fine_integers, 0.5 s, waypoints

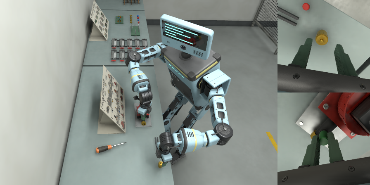R 456 82 69, 0 0 -100, -87 -49 0, 16. L 535 419 81, -1 0 -100, 21 98 0, 44. Base. Camera 1012 868 1260, -38 -60 -70, -86 50 4
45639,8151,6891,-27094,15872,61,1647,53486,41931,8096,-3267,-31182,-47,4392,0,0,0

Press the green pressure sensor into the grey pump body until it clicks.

45680,8166,7292,-27115,15879,23,916,53549,41959,8169,-3265,-31190,-44,4392,1,-11,-2
